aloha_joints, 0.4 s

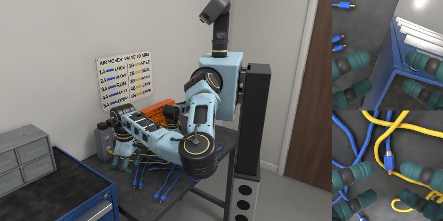R joints 20 28 -67 116 30 -102 101, 271 -73 879, -5 -8 -100, 86 -50 0, 25, tips 19 -21 110, 19 20 109, -19 21 109, -19 -20 109. L joints -39 64 33 135 69 -97 -62, 303 371 1030, 0 0 -100, 0 100 0, 34, tips 19 25 110, 19 -25 109, -19 -25 109, -19 25 110. Torso joints 832. Base. Camera -79 995 1549, 32 -87 -37, -94 -34 -2
[-0.689, 1.119, 0.572, 2.354, 1.207, -1.695, -1.080, 0.30, 0.019, 0.025, 0.110, 0.019, -0.025, 0.109, -0.019, -0.025, 0.109, -0.019, 0.025, 0.110, 0.346, 0.481, -1.167, 2.028, 0.527, -1.788, 1.764, 0.22, 0.019, -0.021, 0.110, 0.019, 0.020, 0.109, -0.019, 0.021, 0.109, -0.019, -0.020, 0.109, 0.832, 0.000, 0.000, 0.000]

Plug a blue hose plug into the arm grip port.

[-0.689, 1.118, 0.572, 2.355, 1.206, -1.695, -1.080, 0.31, 0.019, 0.026, 0.110, 0.019, -0.025, 0.109, -0.019, -0.026, 0.110, -0.019, 0.026, 0.110, 0.310, 0.433, -1.190, 1.813, 0.475, -1.684, 1.768, 0.11, 0.019, -0.016, 0.108, 0.019, 0.015, 0.107, -0.019, 0.016, 0.107, -0.019, -0.015, 0.107, 0.832, 0.000, 0.000, 0.000]
